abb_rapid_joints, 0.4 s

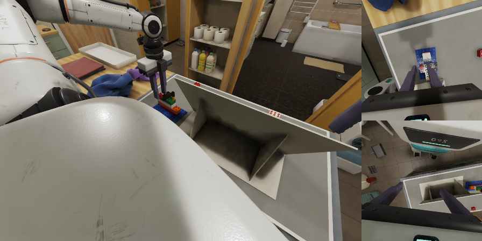R joints 121 14 -66 94 -55 115 -85, 304 -32 392, 0 0 -100, 1 100 0, 128. L joints 19 113 -30 110 108 -74 -68, 322 512 123, 0 0 -100, 97 24 0, 34. Torso joints 405. Base. Head 54 49. Camera 115 64 491, 38 54 -75, 81 -58 0
T_ROB_R: MoveAbsJ [120.6,14.2,-66.1,93.9,-54.5,115.1,-85.1], vmax, fine, tool0;
T_ROB_R: g_MoveTo 128.0;
T_ROB_L: MoveAbsJ [18.6,112.8,-30.2,109.6,107.6,-73.6,-68.5], vmax, fine, tool0;
T_ROB_L: g_MoveTo 34.4;
Set_torso [404.9];
Set_base [0.0,0.0,0.0];
Set_head [54.5,48.7];

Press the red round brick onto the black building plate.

T_ROB_R: MoveAbsJ [120.6,14.2,-66.0,94.0,-54.5,115.1,-85.1], vmax, fine, tool0;
T_ROB_L: MoveAbsJ [22.3,117.0,-28.6,110.0,112.4,-78.1,-70.2], vmax, fine, tool0;
T_ROB_L: g_MoveTo 74.4;
Set_head [54.3,48.7];
